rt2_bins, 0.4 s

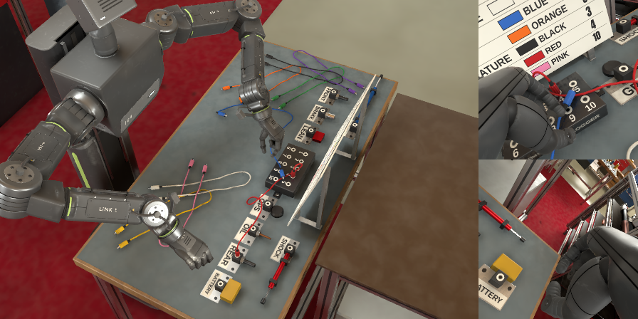R 491 -314 197, 0 0 -100, 100 0 0, 5, tips 15 26 91, 15 52 92, 5 37 62, -8 34 56, -18 32 50. L 465 158 93, -2 -31 -95, -100 7 0, 8, tips 13 -25 104, 13 -54 105, 5 -36 62, -9 -34 56, -18 -33 50. Base. Camera 908 -805 1381, -31 54 -78, 88 46 -3

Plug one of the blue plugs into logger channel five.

0 128 128 128 128 128 128 239 128 128 128 128 128 128 128 128 128 128 128 128 128 128 128 141 128 128 105 128 183 228 128 128 128 128 128 128 128 128 128 128 128 128 128 128 128 128 128 128
